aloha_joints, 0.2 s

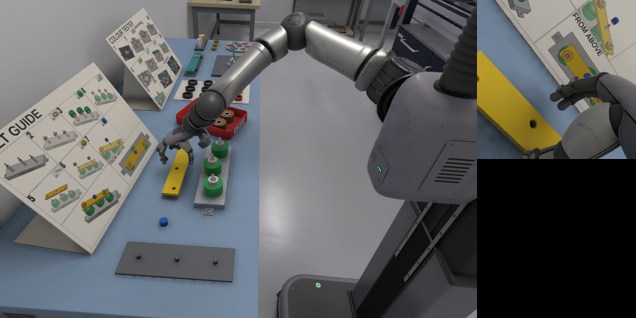R joints 108 42 49 96 60 41 -107, 585 -155 853, 0 0 -100, 100 0 0, 60, tips 12 3 104, 20 76 105, 5 76 105, -8 34 55. Torso joints 744. Base. Camera 374 466 1396, 5 -77 -64, -100 -9 3
[1.882, 0.739, 0.858, 1.673, 1.051, 0.716, -1.873, 0.75, 0.012, 0.003, 0.104, 0.020, 0.076, 0.105, 0.005, 0.076, 0.105, -0.008, 0.034, 0.055, 0.744, 0.000, 0.000, 0.000]

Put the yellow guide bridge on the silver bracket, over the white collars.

[1.858, 0.731, 0.856, 1.664, 1.022, 0.705, -1.848, 0.75, 0.013, 0.003, 0.104, 0.020, 0.076, 0.105, 0.005, 0.076, 0.105, -0.008, 0.034, 0.055, 0.744, 0.000, 0.000, 0.000]
